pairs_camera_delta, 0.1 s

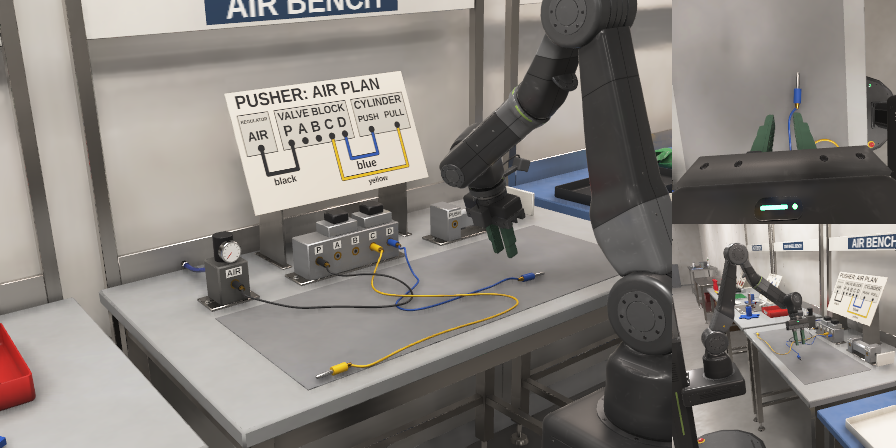R 330 47 1497, 33 83 45, 55 22 -80, 26. Base. Camera 583, -5 -95 -30

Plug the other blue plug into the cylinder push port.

position x=+34 y=+9 z=+1 rotation rx=+0.6 ry=+5.3 rz=+1.4 | base forward=+0 left=+0 turn_left=+0.0
